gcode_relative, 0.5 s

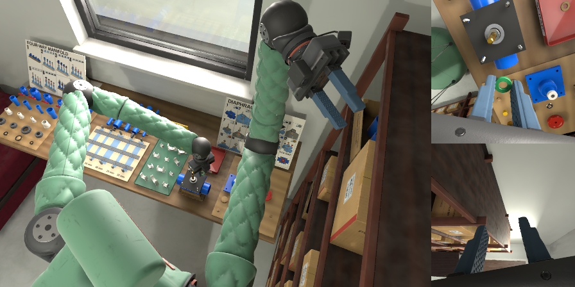R 423 -304 1091, -63 -76 -13, 4 -19 98, 40. L 622 90 216, 0 -1 -100, 89 -46 1, 21. Base. Camera 46 -250 1482, 49 23 -84, 44 -90 1

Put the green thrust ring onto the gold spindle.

T1 G91 G1 X0.5 Y-0.8 Z-0.2
T2 G91 G1 X-2.8 Y44.9 Z2.4 A0.1 B-0.3 C-10.2 S14.7
